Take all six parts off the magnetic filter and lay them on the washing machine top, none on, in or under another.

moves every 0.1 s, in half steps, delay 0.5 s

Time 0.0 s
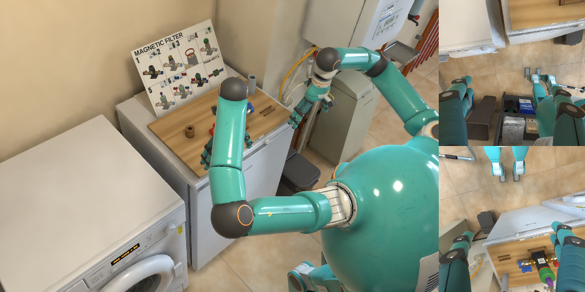C549 R589719477500600500414500449126t500425646i512574647m488574647e647689514 L516705419500600500586500551126t500575645i512426647m488426647e516676351

hold
R502490499 L502492499
R502472496503500501500e499486489 L502472496503500501500e510470490
R502452496504500502500e502468480 L503452494504500502500e528432477
R501442495504500502500e510454473 L502442492504500502500e544404472
R502452496e512462472 L504452495e551400480
R500462500e514468471 L501462502e553402488
R497482506497500499500e515482470 L495480507497500499500e551408501
R496504509496500498500e509502483 L493502511496500498500e528444512
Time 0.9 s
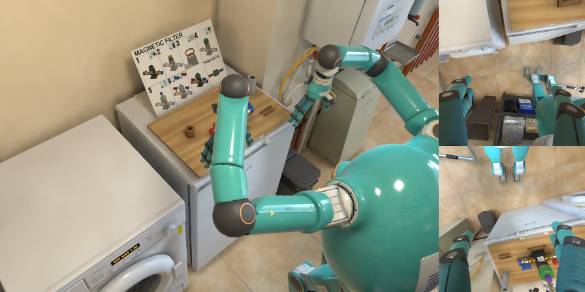C549 R590710476499600502414500449126t500425646i512574647m488574647e648685512 L517697418499600502586500551126t500575645i512426647m488426647e519668348

R497512506496500498500
hold
L497498499
hold
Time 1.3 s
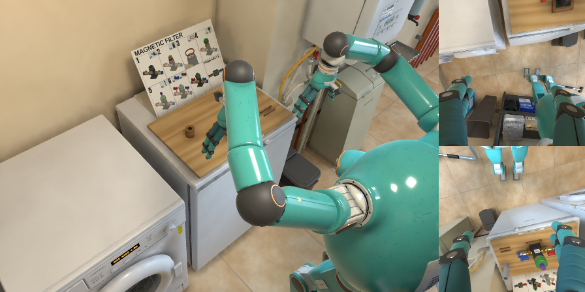C549 R590704476499600502414500449126t500425646i512574647m488574647e650678506 L517689418499600501586500551126t500575645i512426647m488426647e531647346

L503498498500500500500
L502498499 B506503503
B517509509
B529517516
